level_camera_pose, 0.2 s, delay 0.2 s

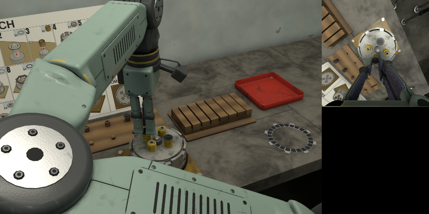R -42 418 546, 0 100 0, -20 0 -98, 16. Base. Camera 538, -1 57 82, 100 3 0
R489604387500600500480500402016 B500500500

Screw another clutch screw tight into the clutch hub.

R489604387500600500563500422016
